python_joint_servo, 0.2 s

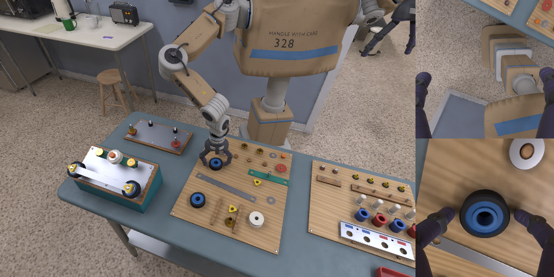R joints 68 49 -102 96 -63 -17 50, 329 -346 905, 0 0 -100, 9 100 0, 71, tips 0 -44 146, 0 44 146. L joints 147 28 -102 116 -83 52 -94, 282 201 1341, 0 0 -100, 0 -100 0, 126, tips 0 75 146, 0 -74 147. Torso joints 675. Base. Camera 915 -449 1653, -70 8 -71, 11 99 0
right.servo_j([1.192, 0.859, -1.781, 1.680, -1.093, -0.298, 0.866])
right.gripper.move(0.071)
right.move_thumb(0.000, -0.044, 0.146)
right.move_index(0.000, 0.044, 0.146)
left.servo_j([2.570, 0.485, -1.774, 2.020, -1.446, 0.908, -1.640])
left.gripper.move(0.126)
left.move_thumb(0.000, 0.075, 0.146)
left.move_index(0.000, -0.074, 0.147)
torso.move(0.675)
base.move(0.000, 0.000, 0.000)

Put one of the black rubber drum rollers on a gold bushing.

right.servo_j([1.192, 0.860, -1.780, 1.681, -1.093, -0.299, 0.866])
right.gripper.move(0.062)
right.move_thumb(0.000, -0.039, 0.146)
right.move_index(0.000, 0.039, 0.146)
